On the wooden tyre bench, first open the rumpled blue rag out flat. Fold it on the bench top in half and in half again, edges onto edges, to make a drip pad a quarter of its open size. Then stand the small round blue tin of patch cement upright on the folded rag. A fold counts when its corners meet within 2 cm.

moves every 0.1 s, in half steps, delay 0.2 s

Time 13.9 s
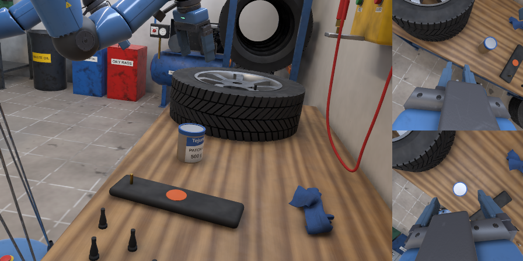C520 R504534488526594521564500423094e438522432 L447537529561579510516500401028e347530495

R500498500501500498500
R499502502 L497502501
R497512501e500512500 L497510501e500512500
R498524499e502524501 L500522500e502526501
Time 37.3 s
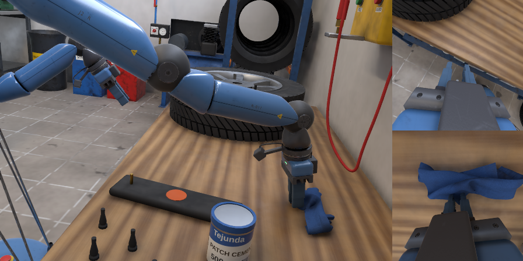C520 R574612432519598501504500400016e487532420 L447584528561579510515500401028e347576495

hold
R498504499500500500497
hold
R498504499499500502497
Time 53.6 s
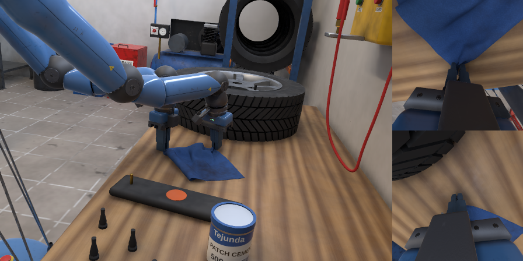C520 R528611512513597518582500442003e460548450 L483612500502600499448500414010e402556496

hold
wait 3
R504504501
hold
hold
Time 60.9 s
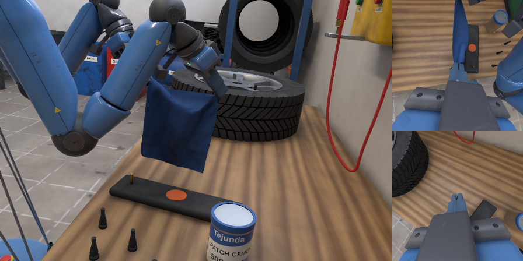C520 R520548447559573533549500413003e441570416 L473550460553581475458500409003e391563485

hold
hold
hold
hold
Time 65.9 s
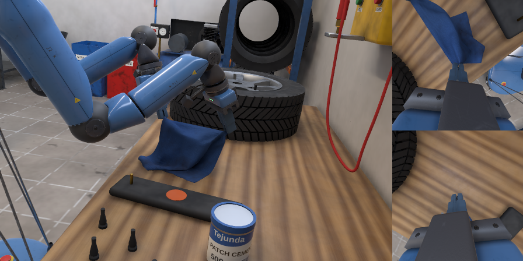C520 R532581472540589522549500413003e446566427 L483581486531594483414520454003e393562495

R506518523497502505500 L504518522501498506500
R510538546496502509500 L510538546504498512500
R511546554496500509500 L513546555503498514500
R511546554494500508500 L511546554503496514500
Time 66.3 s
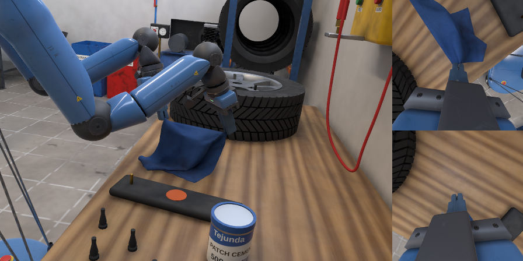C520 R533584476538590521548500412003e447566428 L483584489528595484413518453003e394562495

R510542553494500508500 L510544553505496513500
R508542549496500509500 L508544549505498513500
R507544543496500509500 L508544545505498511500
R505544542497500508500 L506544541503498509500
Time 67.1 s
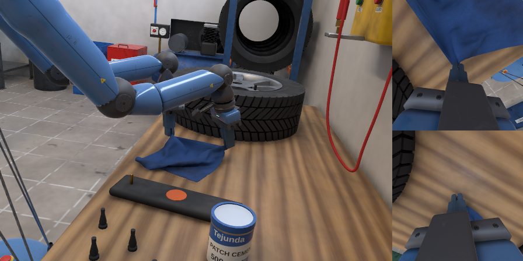C520 R537604497525596514548500412003e457555441 L487604510510599489413504451003e402555503

R501524520 L501524520
L501506506502500501500
hold
hold
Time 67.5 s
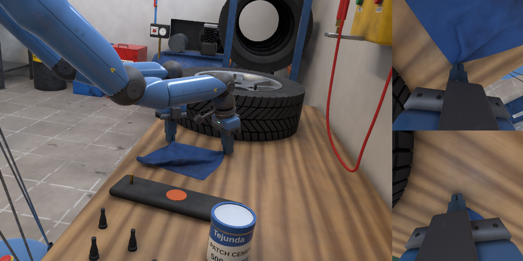C520 R537611502521597511548499412003e461549447 L488612516505599490413500450003e406551506

hold
hold
R502500501
R502500501
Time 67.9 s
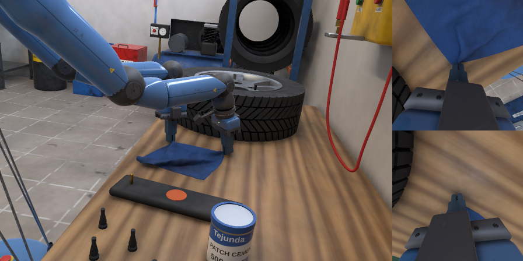C520 R537611502521597511548500412003e461549447 L488611516505599491413500450003e406551506

hold
hold
hold
R487498505 L485500507
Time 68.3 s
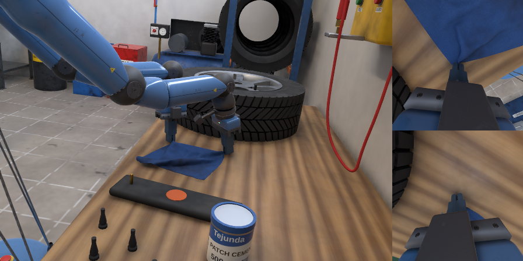C520 R537611502521597511548500412003e461549447 L488611516505599491413500450003e406551506

R473498511502500501500 L472500512
R467498513 L467498513
R467496513 L465498512
R467498513 L465500512
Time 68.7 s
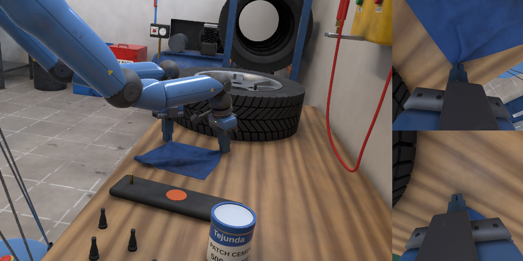C520 R534611504521597512548500412003e459551447 L484611517505599491413500450003e403554506

R470498511 L469500513
R481500506 L482498509
hold
hold
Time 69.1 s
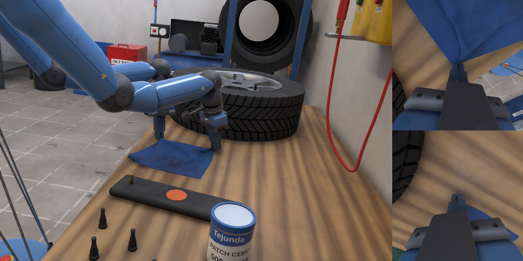C520 R527611507521597512548500412003e455554447 L477611520505599491413500450003e397559506

hold
hold
hold
R499498502
hold
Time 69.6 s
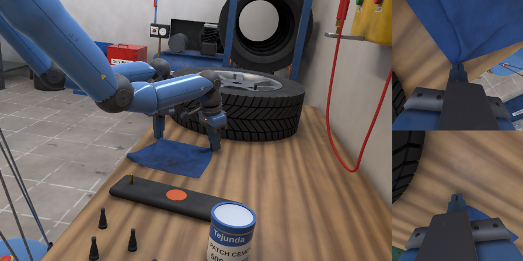C520 R527611507521597512548501412003e454554447 L477611520505599491413500450003e397559507

R498498499
hold
hold
R500504500 L500506500500498500490
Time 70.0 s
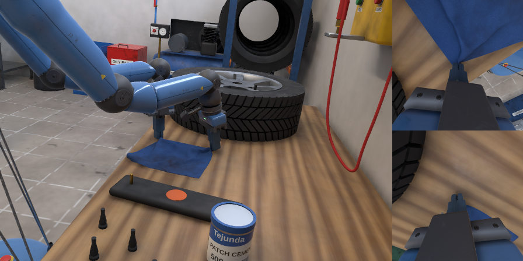C520 R526610507521597512548500412003e454554447 L477611520505599491413500450003e397559507

R502508501500500500511 L499510502500498500511
R505506503 L498506506
R510502507498500499525 L495502511500500500525
R513502509 L495502514
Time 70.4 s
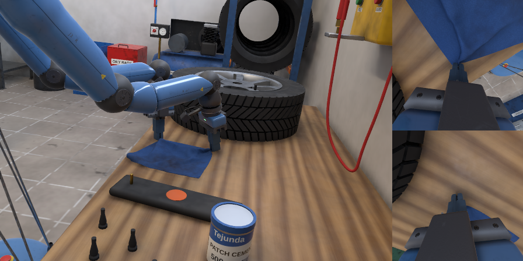C520 R527611507521597512548500412003e454554447 L477612521505599491414500449003e397559507

R510500510 L495498514
R505482506 L499480509
R502464501502502501500 L501460503500498500500
R497462501501512503500 L503462499502486501500
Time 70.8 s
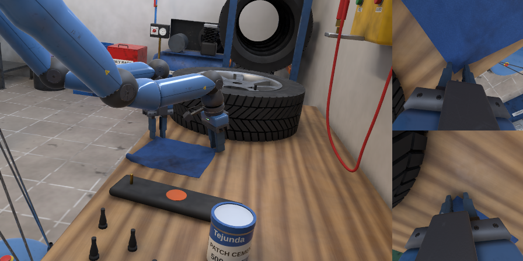C520 R529611509521597511548499412028e456551449 L476612523505599491414500449028e396559508

R494474501500526507500 L503474499502474501500
R493486503499536509500 L506484499502464501503
R493492503499540509503 L507490500501460503500
R493494503498542511500 L507494500502458504500
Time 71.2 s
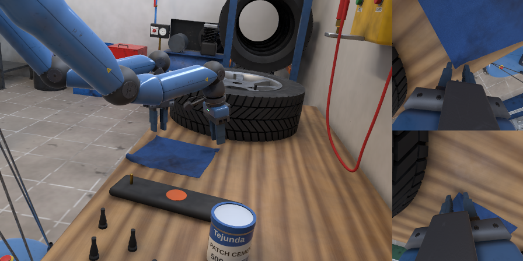C520 R528604509519598509536501407028e457550450 L477605523506600492422500438028e397559508

R493494503499542512500 L506494502502458504500
R492494502499542512500 L506494499502458501500
R492494502499542509500 L506494499502458501500
R491494503498542511500 L507496500502458501500
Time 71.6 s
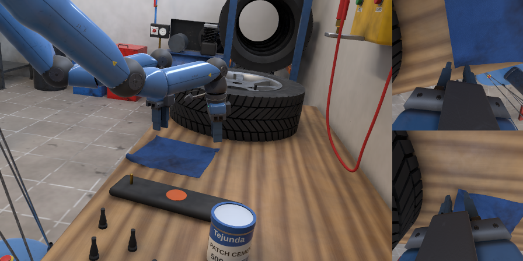C520 R527603509512599502504502400031e460546454 L478603524506600496445499416031e398558507

R491496503498540511500 L506496502502460501500
R494498501501524506500 L503496499501476503500
hold
R501498498500500500500 L500500500500500500500
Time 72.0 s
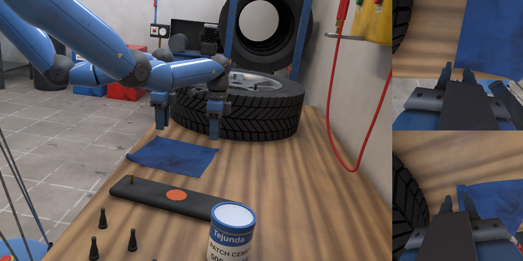C520 R525602510505600498474500403031e463540457 L480602524505600498473500404031e399557507

hold
hold
R498520499499504502500 L499518502502504501500
R499538497501510503500 L499536504501510503500
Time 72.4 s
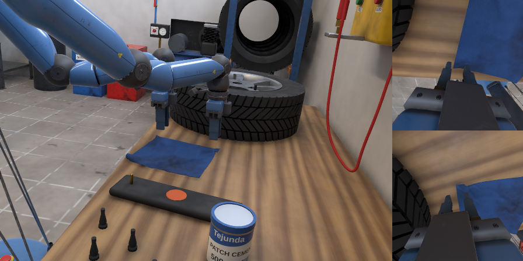C520 R525602510505600499473500404031e463540457 L480602524505600498474500403031e400556507

R501540496502508501500 L502540504501510503500
R501532498502506501500 L502532504502506501500
R498526499 L499524502
R500518500 L498518499
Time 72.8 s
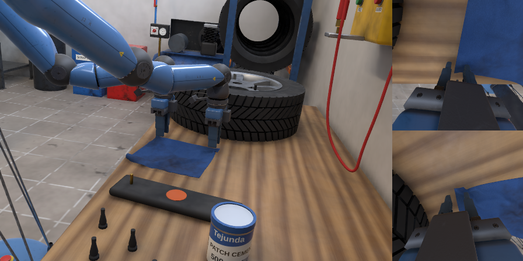C520 R525610509504600499469500405031e464539457 L480609524503600499468500405031e400556507

R498510499 L500510500
L500506500
hold
R500506500500500500497 L500506500500502500497
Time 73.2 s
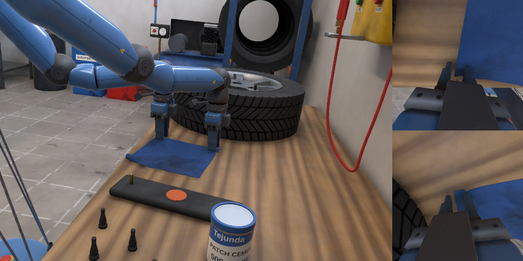C520 R525612509504600499467500405031e465537458 L480612524503600499468500405031e400556507

hold
L500506500500500500500
L499506502500498500497
hold
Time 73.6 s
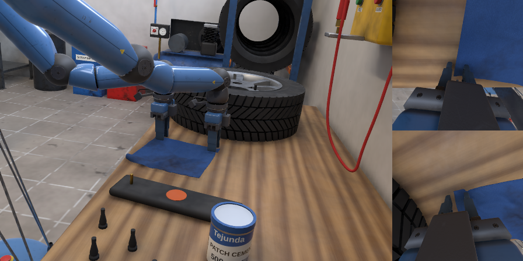C520 R525612509504600499467500406031e465538458 L480612524503600499467500406028e400556507

R499506502499500502497 L499506502500500500497
hold
R499506502502500501497 L500506500500500500497
R500506500
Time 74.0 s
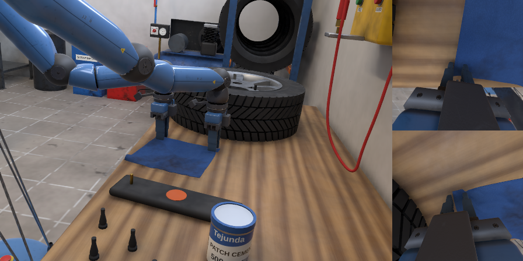C520 R525612509503600498467499406025e465537458 L480612524503600499468500405022e400556507

R500506500500498500497 L500506500500500500497
hold
R500506500502500501497
hold
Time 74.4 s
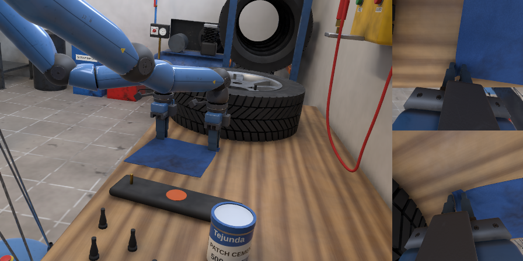C520 R525612509503600498468499405019e465537458 L480612524503600499468500405016e400556507

hold
hold
R500506500500500500497 L501506503501500498497
hold
R499506502500500500497 L499506502
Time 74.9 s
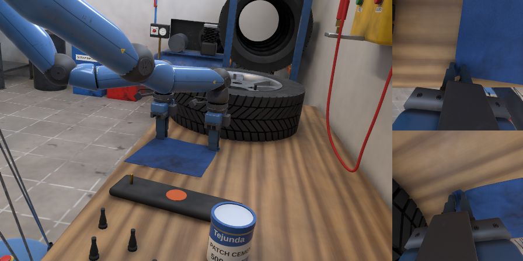C520 R525612509503600499467500406016e465537458 L480612524503600499468500405016e400556507

L499506502500500500497
R500506500500498500497
L500506500502500501497
R498506499502500501497
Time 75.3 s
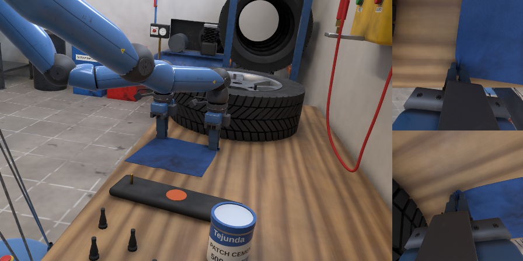C520 R525612509504600498467500406011e465537458 L480612524504600499468500405011e400556507

L500506500500500500497
R500506500
hold
hold
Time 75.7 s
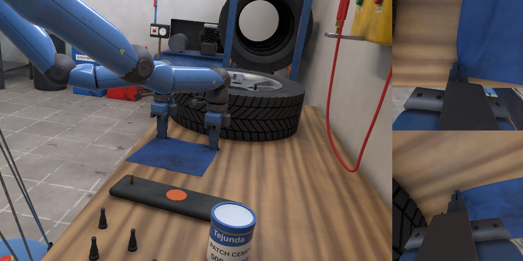C520 R525612509504600499467500406003e465538458 L480612524504600499468501405003e400556507

R498506499499500502506
L500506500499500502506
hold
hold
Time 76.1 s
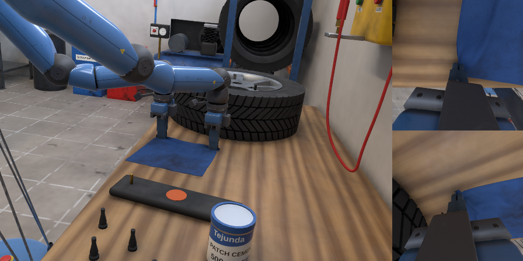C520 R525612509503600499467500406003e465537458 L480612524504600499468501405003e400556507

hold
hold
hold
R495486489503500499500 L496484488502500497500
R491466477507498497500 L493464475505500496500
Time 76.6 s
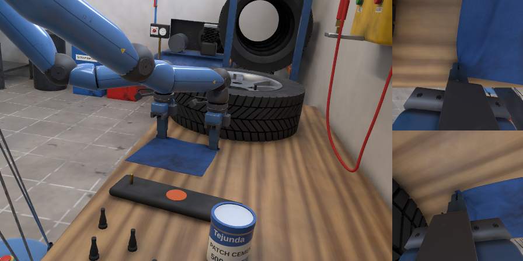C520 R525612509503600499467500406003e465537458 L480612524503600499467500405003e401556507

R487452467509498497500 L489450466507500497500
R484444460512500496500 L487444459507500497500
R482446456513500495500 L486446457509500497500
R481450453516500494500 L486450454512500494500
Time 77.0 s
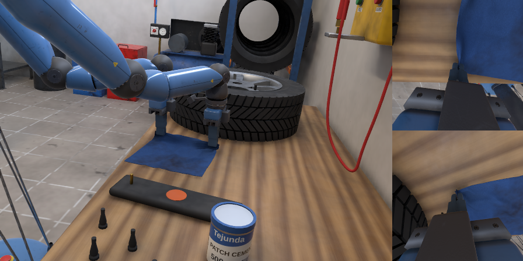C520 R524606505505600503468504405003e460547451 L479606520505600502468504405003e398559504

R482458449519500494500 L485458451515500493500
R480464448522500493500 L483466447516500494500
R478474444526500491500 L483476444517500492500
R479486442530500489500 L481486443521500490500
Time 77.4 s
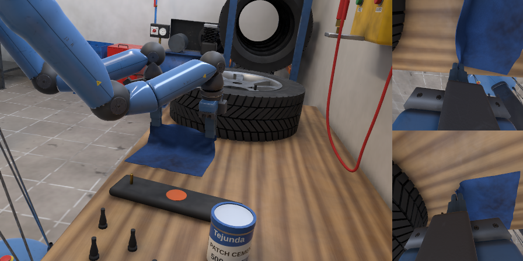C520 R520596497509599514468516407003e452559440 L476596511509599509468512406003e394562497

R480498440528500490500 L479500442521500490500
R480510440525500493500 L479512442517500492500
R481522443519500494500 L480524445513500495500
R483532447516500494500 L480532448511500495500
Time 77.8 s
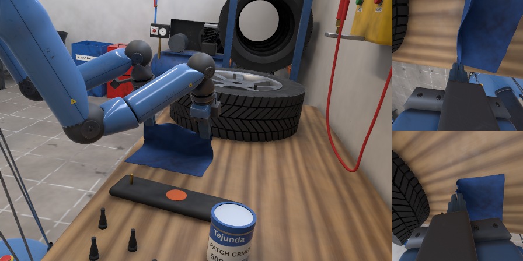C520 R515592483517592535470539413003e441569426 L471592497516595526469530410003e388565489

R484538453512500496500 L482536451508500496500
R486538457508500496500 L483538457505500496500
R487536462504500498500 L486536464504500498500
R490536469 L489536470
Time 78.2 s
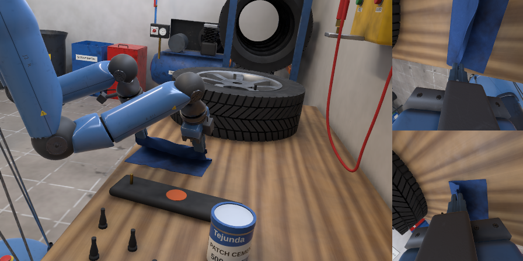C520 R511598471520586547472551419003e429574416 L467598486520592534471539413003e382568484

R492536473500500500500 L491534474
R491534474 L490534476
R494526481 L492524483
R497512491 L496510492
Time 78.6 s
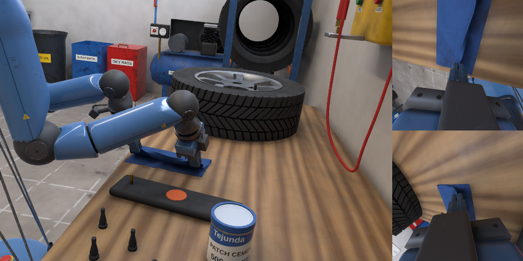C520 R509606464521585549473553420003e423575412 L465606479521591536471541413003e378569482

hold
hold
hold
R499498497 L498498492494502498500
R499498494 L497496483488502499500
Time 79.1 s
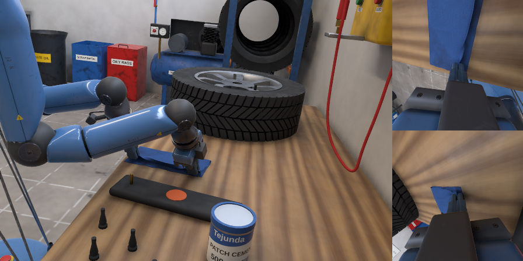C520 R508609461521585549473553420003e421576411 L464609476521591536471541413003e377569482

R497498493 L494494481486502500500
R498498496 L494496484487502498500
L497498491
R498500499 L499498497497500501500
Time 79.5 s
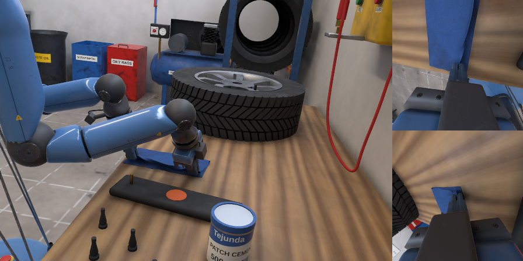C520 R508609460521585549473553420003e420576411 L463608473521593529470534411003e376570482

hold
hold
R500498500500500500514 L500500500500500500514
hold
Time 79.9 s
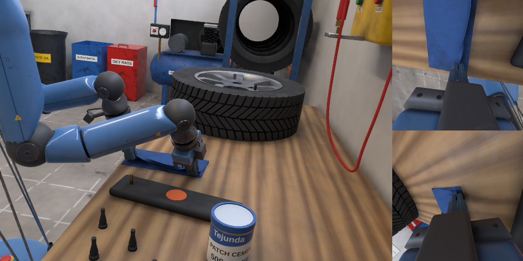C520 R508609460521585549473553420003e420576411 L462608472522594525470531410003e376570483

R500496500500500500529 L500498500500500500529
hold
R500492500 L500494500
R499474494 L498474496
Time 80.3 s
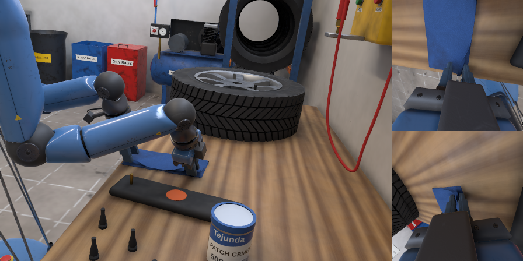C520 R508609460521585549473553420018e420576411 L463608472522594525470531410032e376570483

R498456489498496499500 L495452497
R500458493492484497500 L492454504495498497500
R504470501486468495500 L490468515490496493500
R508480506482458495500 L487480523488496492500
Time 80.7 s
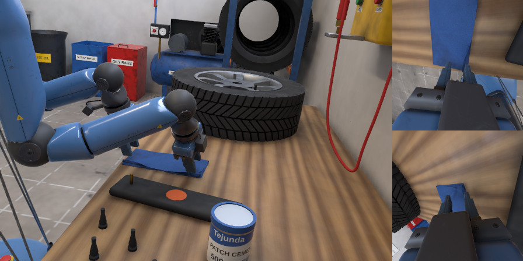C520 R508602458521585548475552418032e421575411 L462601472522594525470531410032e377570482

R510486507480456494500 L486486527487494491500
R512488508480454494500 L485490529487494491500
R513490506480454494500 L486488527488494489500
R512492508478454492500 L486488527486494488500
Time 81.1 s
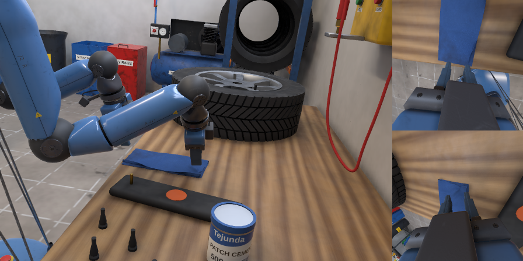C520 R510598459511591541505541409032e430574414 L459597477528595517476524406032e372572486

R512494508478454492500 L486488527487496491500
R510496510481454492500 L486490527487496494500
R509500511483454493500 L487490525488496492500
R509502511486452493500 L487492525490496493500
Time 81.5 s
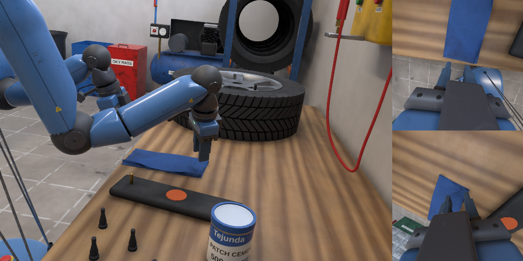C520 R512597461504596529539525412032e440570418 L456594483534593508481516403032e365574490

R506504512487452494500 L487494525492498497500
R505510513487452494500 L489494524491498499500
R505512513487450494500 L489494524492498497500
R505512513487450494500 L489496524492498497500
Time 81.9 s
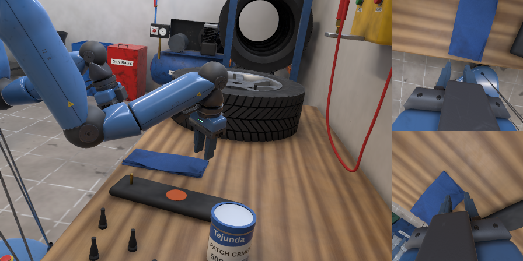C520 R514598464500598519570513430032e445568423 L453593488538593502483509402032e360575492

R504512515488452492500 L489496524492498497500
R504514515488452492500 L489494524492498497500
R505514513489454495500 L488494521492498497500
R504506508493472495500 L494496513496498499500
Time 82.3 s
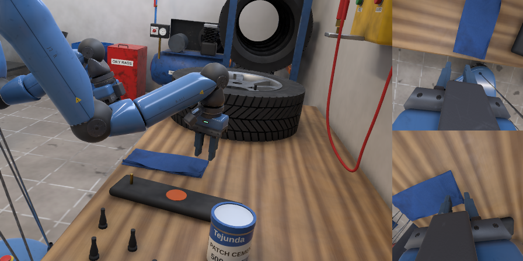C520 R515601467500600509592504460032e447566427 L451592494540592497485503401032e357575494

R501500503
R498500499500500500500
hold
R500502500 L497500505
